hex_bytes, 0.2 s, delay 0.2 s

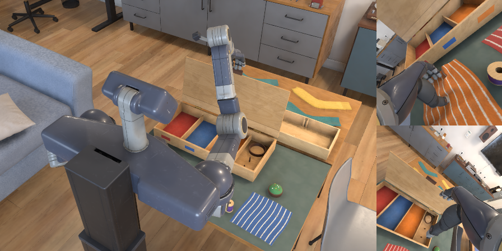R 147 784 1198, 0 100 0, 53 0 85, 96, tips 15 -12 123, 21 106 124, 4 106 125, -13 107 122, -28 104 102. L -127 1193 1143, 1 100 1, -54 1 -84, 57, tips 15 -7 124, 21 -78 125, 4 -80 125, -12 -75 122, -28 -77 109. Base. Camera 1207, 0 66 75, 100 0 0

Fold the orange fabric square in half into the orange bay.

8008008008008008000008008008008008008008008008008008008008008008007F97DA7F480080080072B800800800800800800800800800800800800800800800800800800
